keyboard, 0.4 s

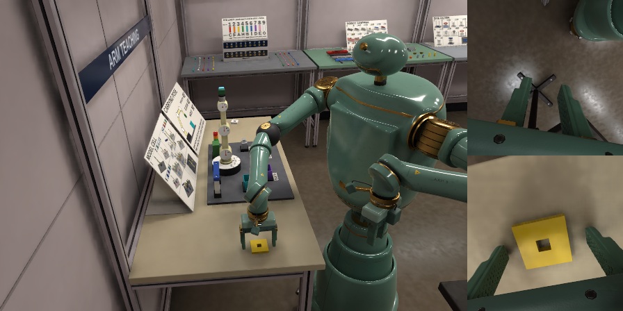R 47 861 885, 1 100 -1, -100 1 -7, 94. L 355 677 708, 1 100 0, 77 -1 63, 33. Base. Camera 1727, -2 50 87, 100 5 0

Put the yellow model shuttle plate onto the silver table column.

R> w1 x43
